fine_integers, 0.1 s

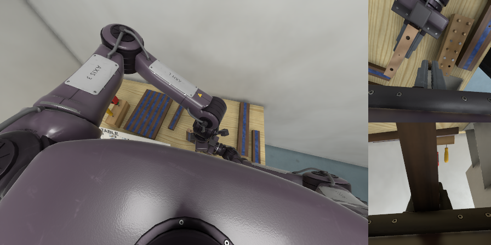R 354 8 111, 25 97 1, -97 25 0, 22. L 289 -12 203, 0 0 -100, -98 -22 0, 6. Base. Camera 114 13 789, 42 11 -90, 25 -97 0
35441,800,11063,-10187,13111,10252,2177,28915,-1233,20299,24544,-19590,-49,601,0,0,0

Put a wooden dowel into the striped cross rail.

35410,811,11005,-10212,13147,10261,0,32781,-3457,22640,25375,-18501,-71,0,4,-5,1
